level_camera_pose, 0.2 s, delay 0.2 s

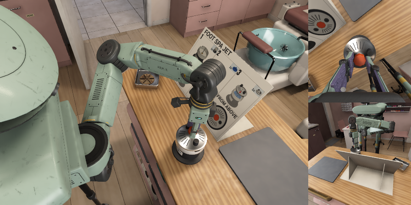R 138 598 388, 0 100 0, -20 0 -98, 32. Base. Camera 752, 0 76 65, 100 0 0
R534649347500600500480500402032 B500500500

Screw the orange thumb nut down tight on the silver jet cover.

R534650347500600500409500459023
